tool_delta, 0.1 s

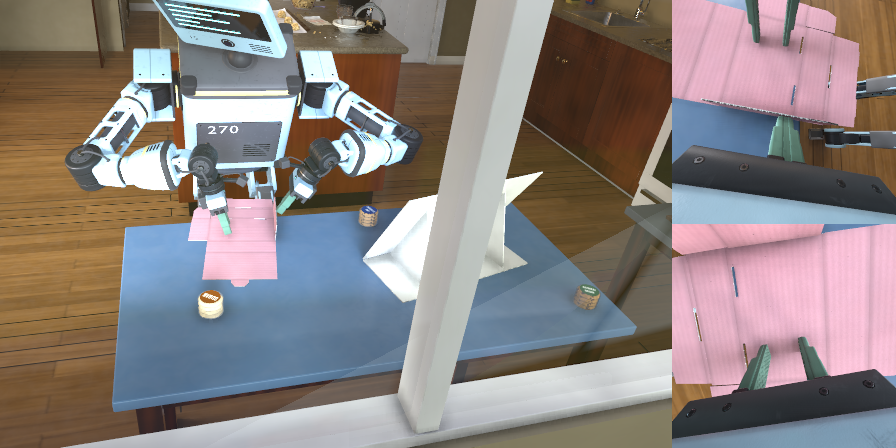R -237 866 1337, 25 97 6, 24 0 -97, 40. L -91 837 1399, -54 84 -6, -9 1 100, 0. Base. Camera 882, 4 53 85, 100 -8 0

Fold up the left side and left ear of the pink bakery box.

R499498505501500500501 L510498506500500500500 B500500500
